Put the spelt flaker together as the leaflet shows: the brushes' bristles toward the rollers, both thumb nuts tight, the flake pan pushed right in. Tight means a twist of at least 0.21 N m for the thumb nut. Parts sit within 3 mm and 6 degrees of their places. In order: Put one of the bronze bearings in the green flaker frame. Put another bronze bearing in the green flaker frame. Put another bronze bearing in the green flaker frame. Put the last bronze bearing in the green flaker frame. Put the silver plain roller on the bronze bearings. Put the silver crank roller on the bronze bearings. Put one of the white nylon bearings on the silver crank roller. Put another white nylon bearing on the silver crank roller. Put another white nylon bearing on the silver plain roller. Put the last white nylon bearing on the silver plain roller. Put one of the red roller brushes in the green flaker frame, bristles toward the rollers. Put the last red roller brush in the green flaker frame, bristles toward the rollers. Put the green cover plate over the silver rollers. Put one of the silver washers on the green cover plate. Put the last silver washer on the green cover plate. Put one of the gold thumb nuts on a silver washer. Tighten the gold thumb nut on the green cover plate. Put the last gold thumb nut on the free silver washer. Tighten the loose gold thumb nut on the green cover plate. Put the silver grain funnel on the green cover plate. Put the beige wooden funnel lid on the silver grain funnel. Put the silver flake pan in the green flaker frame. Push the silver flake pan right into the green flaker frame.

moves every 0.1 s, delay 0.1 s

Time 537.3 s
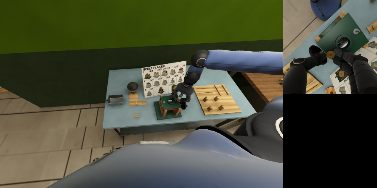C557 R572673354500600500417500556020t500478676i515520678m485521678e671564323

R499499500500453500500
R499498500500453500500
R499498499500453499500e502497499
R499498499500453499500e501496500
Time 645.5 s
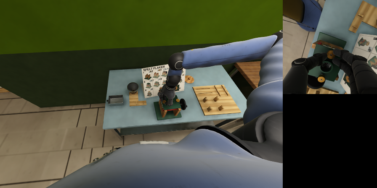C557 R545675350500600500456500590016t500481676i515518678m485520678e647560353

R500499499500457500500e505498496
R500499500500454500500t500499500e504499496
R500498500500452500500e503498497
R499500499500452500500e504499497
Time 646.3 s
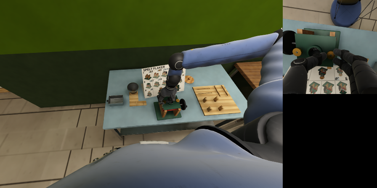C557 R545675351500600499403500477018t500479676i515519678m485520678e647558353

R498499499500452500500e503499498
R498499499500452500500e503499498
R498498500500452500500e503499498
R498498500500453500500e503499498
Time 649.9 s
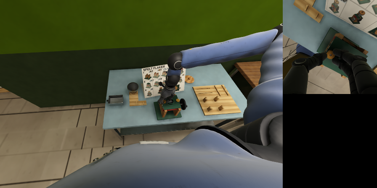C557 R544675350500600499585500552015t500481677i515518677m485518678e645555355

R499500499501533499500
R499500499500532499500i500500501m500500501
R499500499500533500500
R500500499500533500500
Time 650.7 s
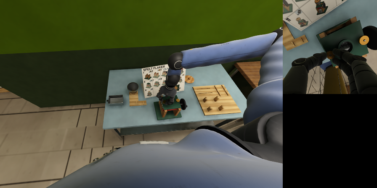C557 R544675351500600499591500458015t500480677i515517678m485518679e646558354

R500500499500533500500
R500500499500532500500i500501501m500499499
R500500499500533499500t500502499
R500500499500533499500
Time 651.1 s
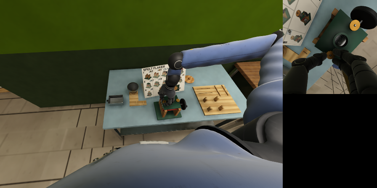C557 R544675351500600499560499420015t500480677i515518678m485518678e646560353

R500500499500533500500t500503499
R500500499500533500500
R500500499500533499500
R500500499500533499500t500503500i500499500
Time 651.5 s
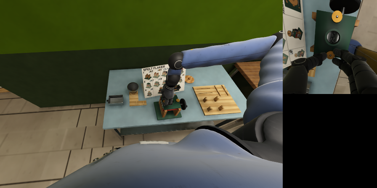C557 R544675351500600499515499401016t500480676i515519679m485518678e647561352

R500501498500533500500
R501500498501533500500i500499499
R501500498500533499500
R500501498500533499500t500503499m500498500
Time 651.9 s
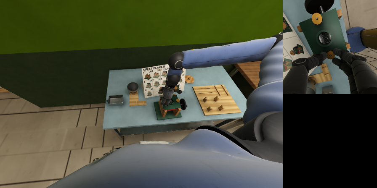C557 R545675351500600500467500406015t500480677i515518679m485518678e648563352

R500500498500533499500i500498499
R501500498500533500500t500503499
R500501498500533500500
R500500497500533500500
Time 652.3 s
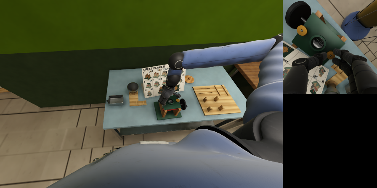C557 R545675351500600499426500433015t500481677i515518678m485518678e648564351

R500500497500533499500
R500500498500532499500
R500500498500533500500
R500501497500533500500i500498500m500497499
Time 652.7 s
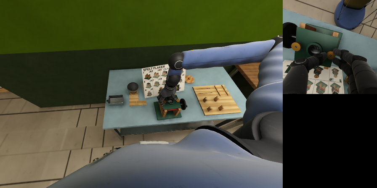C557 R545675351500600499403500476015t500481677i515518678m485518678e648565351

R500500497500532500500
R499500498500532499500i500497500
R499501498500533499500
R499500498500533500500m500496499
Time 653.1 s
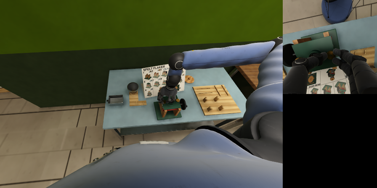C557 R545675351500600499403500524015t500481677i515518678m485519678e648567350

R499500498500533500500
R499500497500533500500
R499500498500532499500i500497499m500496499
R499501498500533499500
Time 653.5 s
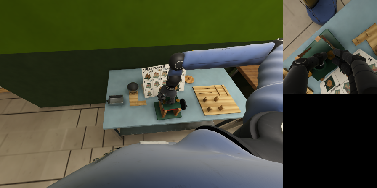C557 R545675350500600499426500567014t500481677i515518679m485518678e649568350

R499501498500531499500
R499500498500525500500
R499500498500518500500
hold
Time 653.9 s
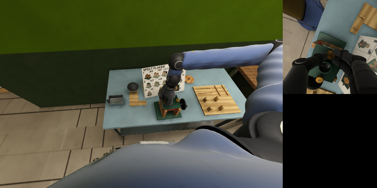C557 R545675350500600499459501591014t500481677i515518678m485518678e649569349

Rt500502500
hold
Ri500497499
Rt500499499i500500498m500498498e502496498
R499498498
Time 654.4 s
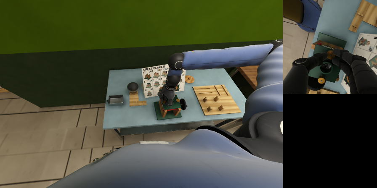C557 R545675350500600499463501593014t500481677i515518678m485518678e649569349

R499497499500498500500t500498499i500500499m500499499e502489500
R500496498500490500500i500501500e501483502
R499496499500481500500t500499500e500478504
R499497499500473500500t500499501i500501501m500502501e501482502
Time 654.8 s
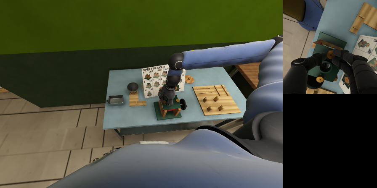C557 R545675350500600499454501589016t500479676i515518677m485517677e648565351

R499498499500467500500i500501501e503491499
R500499499500461500500i500501501e504497497
R500499500500455500500e505499497
R500498500500453500500m500501500e505499497
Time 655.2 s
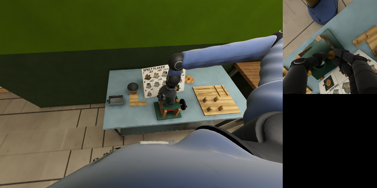C557 R545675350500600499415501553018t500479677i515520678m485519678e647561353

R499498500500452500500e504499497
R499498500500452500500e504498497
R499499500500452500500e504498497
R499500499500452500500e505499497
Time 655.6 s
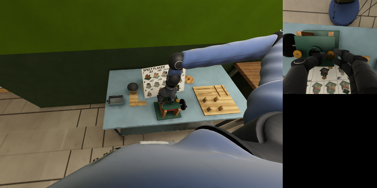C557 R545675351500600499401500484019t500479677i515520678m485520678e647560353

R498499500500453500500e503499498
R498499500500452500500e504499498
R499498499500452500500e503498498
R499498499500452500500e503498498
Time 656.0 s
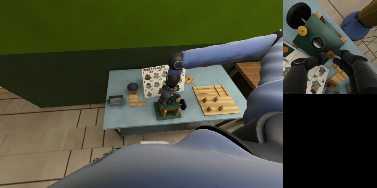C557 R545675351500600499437499423019t500479677i515520678m485520678e646560353

R498498499500453500500e503499498
R498499499500452500500e503499498
R498499498500452500500e503499498
R497499498500452501500e503499497
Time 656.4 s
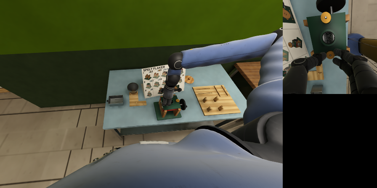C557 R545675351500600499503499400019t500479677i515520678m485520678e646559354

R497499499500452501500e503499497
R498499499500452500500e503499499
R499498498500452500500e503499498
R499498497500453500500e503500497
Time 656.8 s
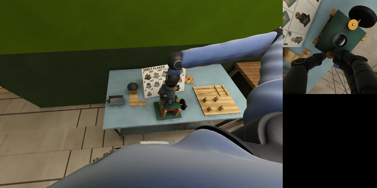C557 R544675351500600499569499427019t500479677i515520678m485520678e645557354

R498498497500453500500e503498498
R498500497500452501500t500501500e503499497
R499499498500452501500t500504498i500498499m500498499e505499496
R500498498500452500500t500502500i500498500m500498500e505499497
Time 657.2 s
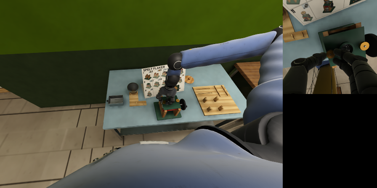C557 R544675351500600499600500491018t500479677i515520678m485520678e645557355

R499498498500453500500t500503499i500498499e503498498
R499499498500453500500t500505499i500496499m500496499e504498497
R500499498500455500500t500500501i500499500m500499500e505499496
R500499497500459500500i500500501e505500496
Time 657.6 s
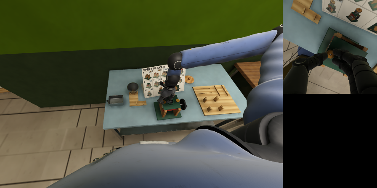C557 R544675350500600499582500558011t500483676i515517677m485517677e645557355

R500500497500467500500t500497501m500501501e503495498
R499499499500477500500e501487501
R499499499500487500500e501488501
Re503496498
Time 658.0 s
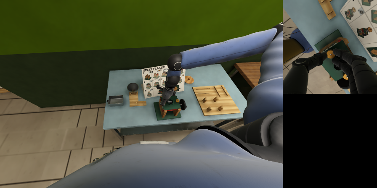C557 R544676350500600499549500587014t500481677i515518678m485518678e644554356

R499498498500499500500
hold
hold
R499500499
R498500499500501500500
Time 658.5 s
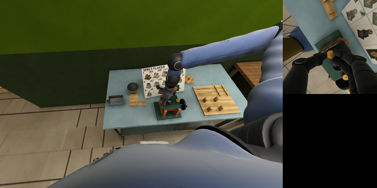C557 R544675350500600500547500588014t500481677i515518678m485518678e644552356

R498500499500507500500
R499500499500514500500
R499500499500522500500
R499500499500529500500
